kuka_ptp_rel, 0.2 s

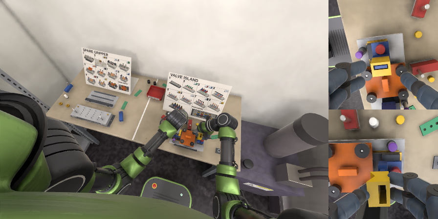R joints -6 0 99 41 -96 98, 457 -108 144, -1 1 -100, 7 -100 -1, 12, tips 0 -16 145, 12 13 145, -12 12 145. L joints -29 -4 108 -11 -66 -163, 460 32 174, 0 0 -100, 97 -23 0, 44, tips 0 31 146, 12 -30 147, -12 -31 146. Torso joints 844. Base. Head 16 59. Camera 98 18 974, 49 14 -86, 28 -96 0

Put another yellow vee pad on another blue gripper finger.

R: PTP_REL {A1 0.02, A2 -0.02, A3 -1.74, A4 -0.09, A5 1.32, A6 -1.17}
R: GRIP(0.0)
